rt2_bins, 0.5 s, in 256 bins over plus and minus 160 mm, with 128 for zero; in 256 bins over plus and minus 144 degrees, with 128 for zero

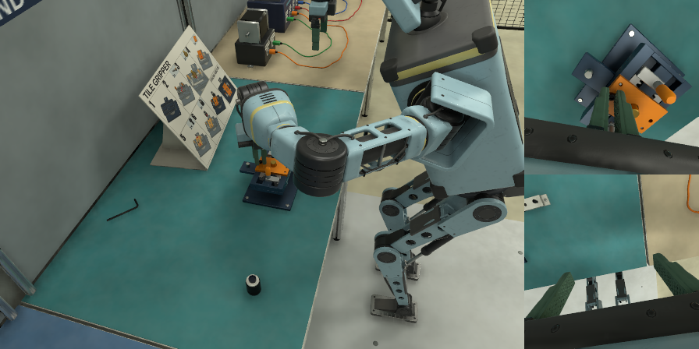R 409 -139 256, 0 0 -100, 0 -100 0, 110. L 487 276 90, 0 0 -100, -91 -42 0, 9. Base. Camera 176 1073 880, 26 -66 -70, -95 -30 -7

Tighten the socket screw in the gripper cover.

0 128 128 128 128 128 128 0 128 128 128 128 128 97 255 128 128 128
